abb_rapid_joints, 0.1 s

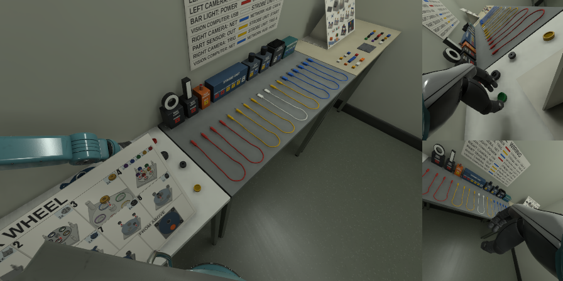R joints 41 58 3 98 72 -97 -11, 472 -439 343, 0 0 -100, 92 39 0, 35, tips 15 22 125, 24 71 126, 7 72 126. L joints 63 70 -99 107 36 -24 43, 421 312 38, 0 0 -100, -90 44 0, 33, tips 15 -23 124, 24 -71 125, 7 -71 125. Torso joints 369. Base. Head 10 52. Camera 122 13 618, 60 11 -79, 18 -98 0
T_ROB_R: MoveAbsJ [41.0,57.6,3.0,98.4,72.0,-96.9,-11.0], vmax, fine, tool0;
T_ROB_R: g_MoveTo 34.7;
T_ROB_R: Set_thumb [15.1,21.7,124.8];
T_ROB_R: Set_index [23.5,71.1,125.8];
T_ROB_R: Set_middle [6.5,71.6,125.6];
T_ROB_L: MoveAbsJ [62.8,70.0,-99.5,106.8,35.6,-24.1,42.8], vmax, fine, tool0;
T_ROB_L: g_MoveTo 33.4;
T_ROB_L: Set_thumb [14.9,-22.8,123.9];
T_ROB_L: Set_index [23.7,-71.3,125.1];
T_ROB_L: Set_middle [6.6,-71.2,125.5];
Set_torso [369.4];
Set_base [0.0,0.0,0.0];
Set_head [10.3,52.1];

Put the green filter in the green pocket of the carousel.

T_ROB_R: Set_thumb [14.9,21.8,124.8];
T_ROB_R: Set_middle [6.6,72.4,125.4];
T_ROB_L: MoveAbsJ [60.2,68.4,-98.6,104.4,33.0,-22.8,44.5], vmax, fine, tool0;
T_ROB_L: g_MoveTo 33.7;
T_ROB_L: Set_thumb [15.5,-22.9,123.9];
T_ROB_L: Set_index [23.7,-71.3,125.0];
T_ROB_L: Set_middle [6.6,-71.1,125.5];
